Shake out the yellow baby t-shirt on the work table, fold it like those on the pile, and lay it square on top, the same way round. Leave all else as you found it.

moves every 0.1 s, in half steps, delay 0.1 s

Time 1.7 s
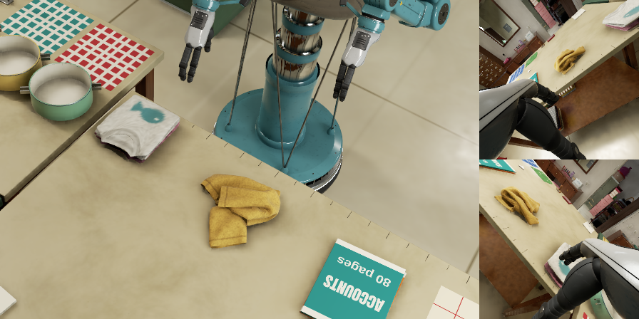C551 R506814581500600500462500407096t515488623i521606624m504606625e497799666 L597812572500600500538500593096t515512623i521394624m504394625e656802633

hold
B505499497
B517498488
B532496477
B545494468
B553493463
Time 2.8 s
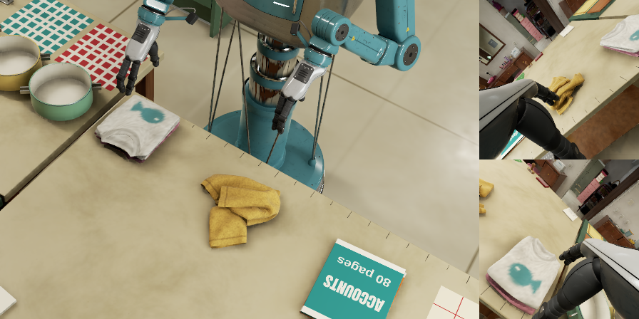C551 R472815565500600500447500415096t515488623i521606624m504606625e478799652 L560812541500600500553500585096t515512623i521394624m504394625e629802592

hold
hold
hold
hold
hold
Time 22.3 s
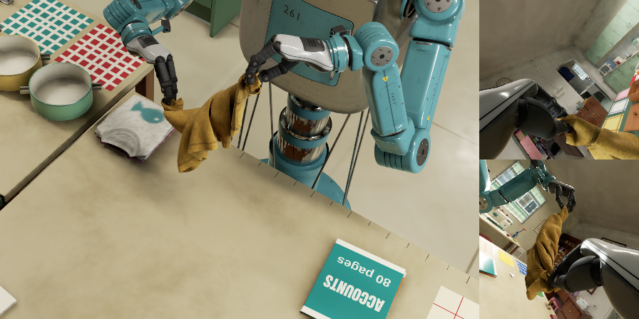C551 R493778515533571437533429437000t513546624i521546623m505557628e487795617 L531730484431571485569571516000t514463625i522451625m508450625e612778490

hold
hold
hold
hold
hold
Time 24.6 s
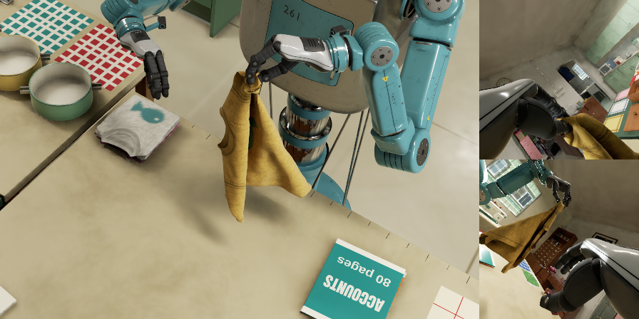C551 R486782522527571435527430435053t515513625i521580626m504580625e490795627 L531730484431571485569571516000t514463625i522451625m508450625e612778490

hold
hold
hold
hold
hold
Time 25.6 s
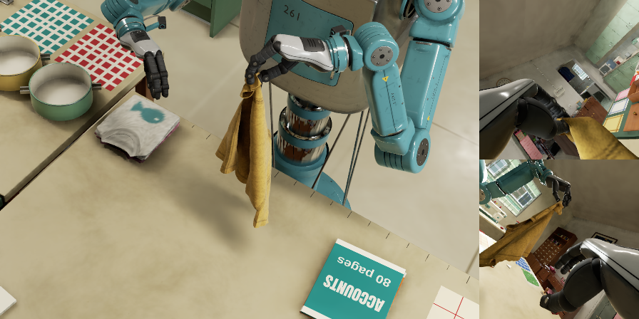C551 R486782522527571435527430434053t515513625i521580626m504580625e490795627 L531730484431571485569571516000t514463625i522451625m508450625e612778490

hold
hold
Lt505465483
hold
hold
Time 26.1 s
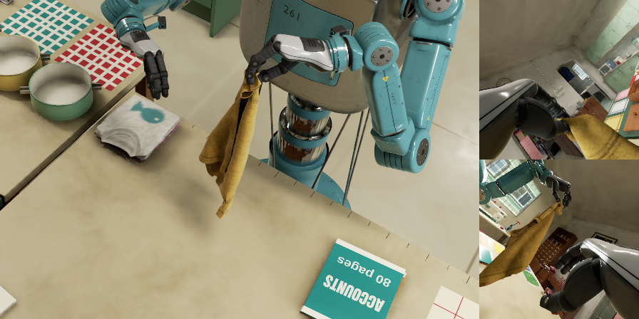C551 R486782522527571435527430434053t515513625i521580626m504580625e490795627 L531730484431571485569571516000t514463625i522451625m508450625e612778490

hold
hold
hold
hold
hold
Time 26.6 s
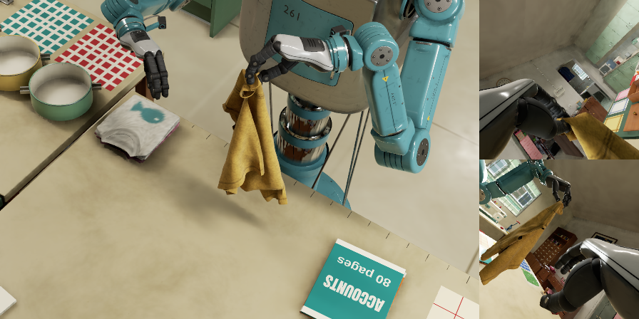C551 R486782522527571435527430434053t515513625i521580626m504580625e490795627 L531730484431571485569571516000t514463625i522451625m508450625e612778490

hold
hold
hold
hold
hold
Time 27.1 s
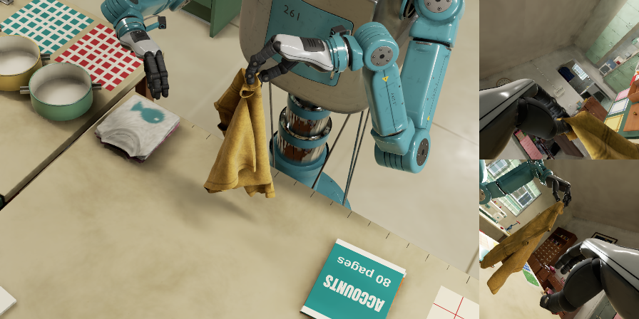C551 R486782522527571435527430434053t515513625i521580626m504580625e490795627 L531730484431571485569571516000t514463625i522451625m508450625e612778490

hold
hold
hold
hold
hold
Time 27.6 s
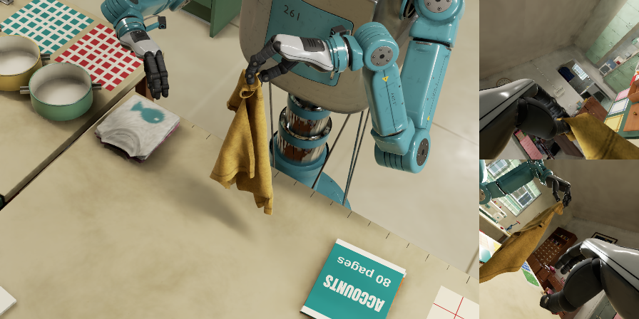C551 R486782522527571435527430434053t515513625i521580626m504580625e490795627 L531730484431571485569571516000t514463625i522451625m508450625e612778490

hold
hold
hold
hold
hold
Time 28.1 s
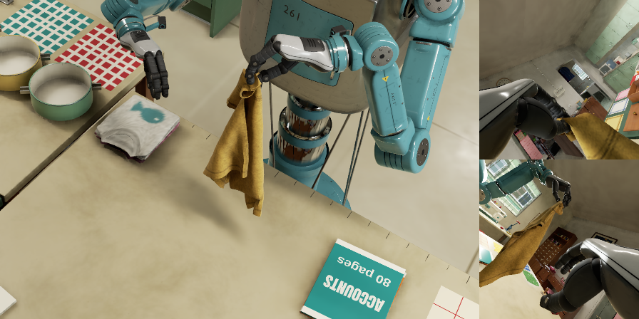C551 R486782522527571435527430434053t515513625i521580626m504580625e490795627 L531730484431571485569571516000t514463625i522451625m508450625e612778490

hold
hold
hold
hold
hold
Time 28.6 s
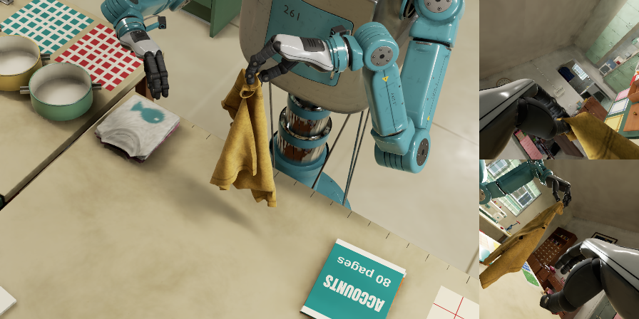C551 R486782522527571435527430434053t515513625i521580626m504580625e490795627 L531730484431571485569571516000t514463625i522451625m508450625e612778490

hold
hold
hold
hold
hold
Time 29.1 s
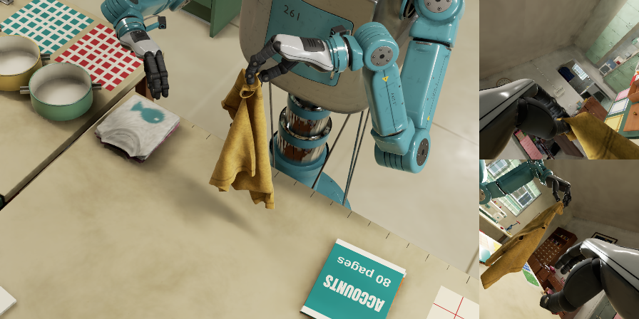C551 R486782522527571435527430434053t515513625i521580626m504580625e490795627 L531730484431571485569571516000t514463625i522451625m508450625e612778490

hold
hold
hold
hold
hold
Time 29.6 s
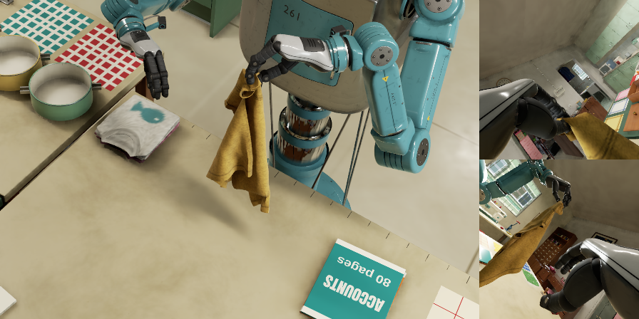C551 R486782522527571435527430434053t515513625i521580626m504580625e490795627 L531730484431571485569571516000t514463625i522451625m508450625e612778490

hold
hold
hold
hold
hold
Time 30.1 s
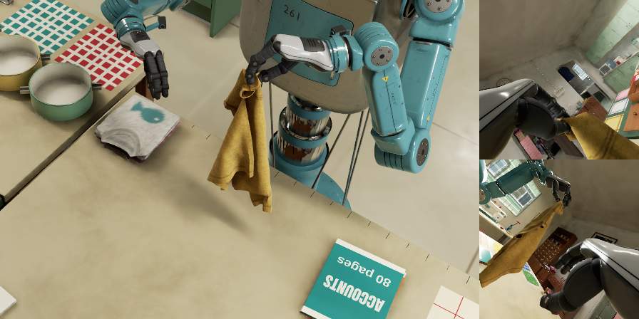C551 R486782522527571435527430434053t515513625i521580626m504580625e490795627 L531730484431571485569571516000t514463625i522451625m508450625e612778490

hold
hold
hold
hold
hold
hold
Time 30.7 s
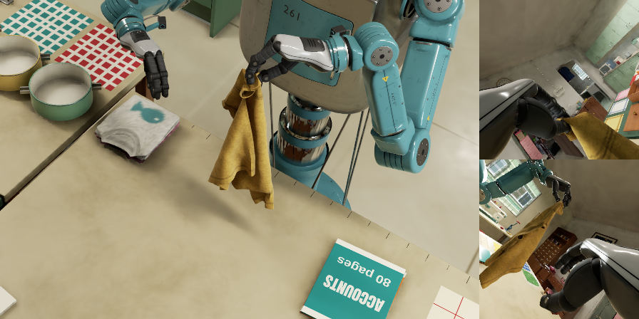C551 R486782522527571435527430434053t515513625i521580626m504580625e490795627 L531730484431571485569571516000t514463625i522451625m508450625e612778490

hold
hold
hold
hold
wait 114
R500500500500502500500 L522500500498504499500
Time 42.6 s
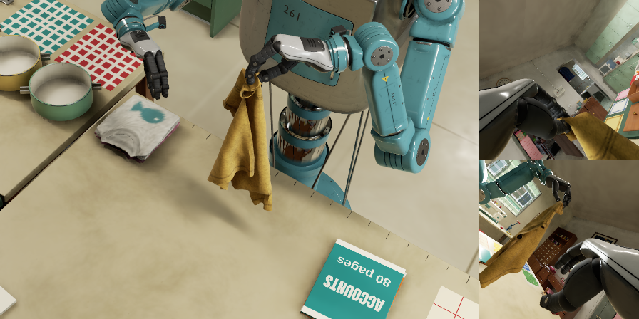C551 R486782522527571435527430434053t515513625i521580626m504580625e490795627 L531730484431571485569571516000t514463625i522451625m508450625e612778490

R499500502502502501500 L544500501498510499500
R499502502504504502500 L565504503500514500500
R497502501505506503500 L574508503502516501500
R497502501506506501500 L576512504500518500500
R495502502504506500500 L573514506500520500500e559516515
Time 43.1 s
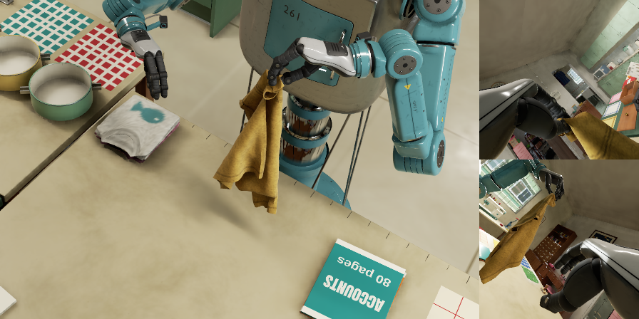C551 R485783522524573436526431432053t515513625i521580626m504580625e489795628 L543731485430571490570571510000t514463625i522451625m508450625e623780489

R495502502504504502500 L566518505500518500500e551518523
R494504504505504503500 L560524505500518500500e546520525
R494506504505506503500 L550528502501518498500e539520525
R493506505506506501500 L540532500501518498500
R490504506505506503500 L530532497500518500500
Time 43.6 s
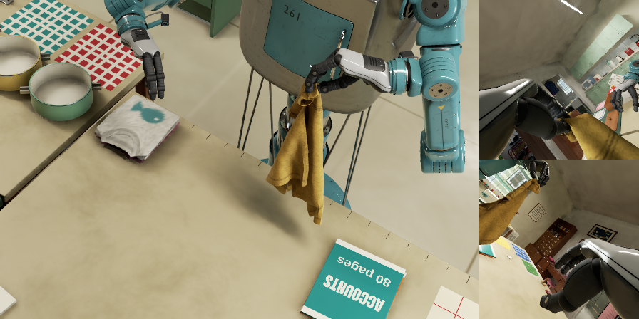C551 R484784523520576438524435428053t515513625i521580626m504580625e489794629 L560736486429570502570571498000t514463625i522451625m508450625e637785495

R490506506505506503500 L519534498500518500500
R491506505505506503500 L510536498501516498500
R489504504506506501500 L504538500500514496500
R488504506508508502500 L501546503500510496500
R488506507508510502500 L496554503500506496500
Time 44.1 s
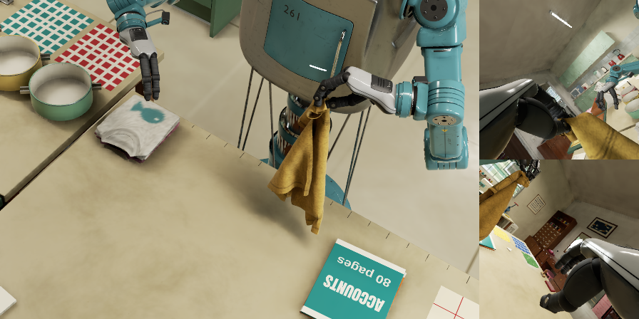C551 R481785525516579441521439423053t515513625i521580626m504580625e488793630 L565745487431571512570570488000t514463625i522451625m508450625e640789501

R488506510508510502500 L495558506500504496500
R487506509510510503500 L493560505498502495500
R488506507510508503500 L490558506499500493500
R488506507508506502500 L488554507499500493500e498518532
R488506506506506501500 L485550508499498493500
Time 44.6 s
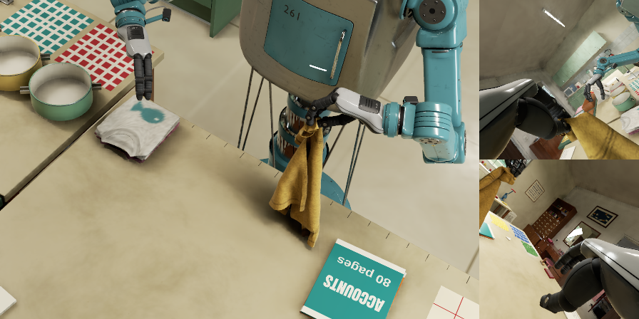C551 R478787527510584446515446418053t515513625i521580626m504580625e487792632 L563759488434574514572568485000t514463625i522451625m508450625e643794510

R490508506506504501500 L483548507498496495500
R490508506506504501500 L481548506498496495500
R490508506506504501500 L479548507499496493500
R489506504506504501500 L474546507499496493500
R489506504506504501500 L471546506499496493500
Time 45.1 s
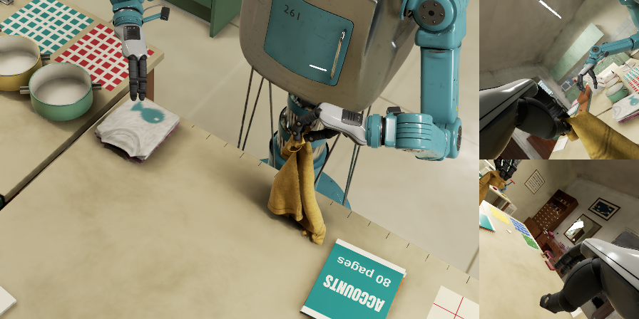C551 R475789529507587452512451414053t515513625i521580626m504580625e486790633 L558774490438578511577563486000t514463625i522451625m508450625e642798518

R489504504506504501500 L468544502499496493500
R491504505506504501500 L466540501499496493500
R491506505506504501500 L463538502498496495500
R492506503506504501500 L461538503498496495500e472510516
R490504502506502501500 L455540505499494493500
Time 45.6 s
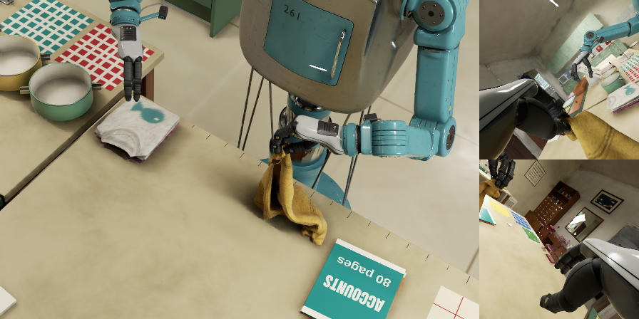C551 R472790530504590457509456410053t515513625i521580626m504580625e484789633 L550785490443581509581558489000t514463625i522451625m508450625e639800521

R488504501507502499500 L448540506499494493500
R488504501507504499500 L446540505498496495500
R491504500506504501500 L448538506498496495500e478502500
R491502500506504501500 L448536506499496493500e485498490
R492502498506504501500 L446534505499496493500e478498491
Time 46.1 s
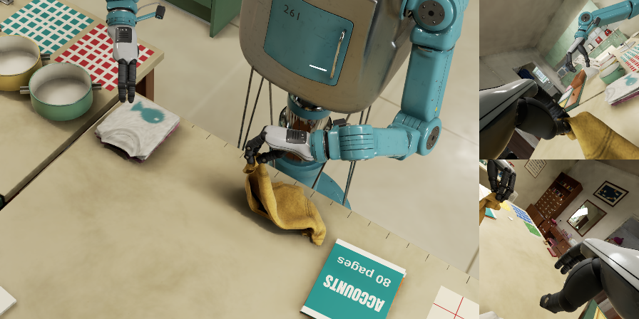C551 R469792530503592462506462408053t515513625i521580626m504580625e482788632 L537796492447585506584553491000t514463625i522451625m508450625e631802524

R492502498505504503500 L454526504e483498489
R496502498504502502500 L467516504499498497500e494496484
R500500500 L484508501e503496486
R500500500 L496502500500498500500
hold
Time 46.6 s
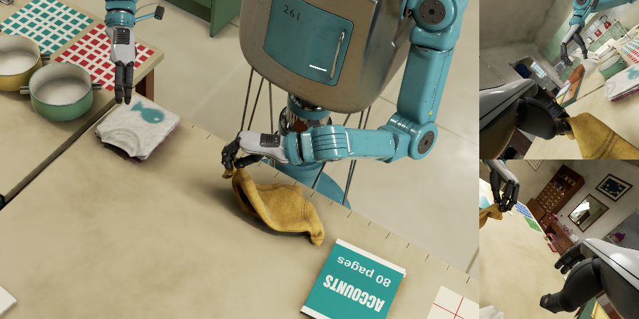C551 R468792530501594466504466406053t515513625i521580626m504580625e480788631 L527802493451587504587550493000t514463625i522451625m508450625e627801520

hold
hold
L491510505499500497500
L480524510499500493500
L470536516499500488500e486496489
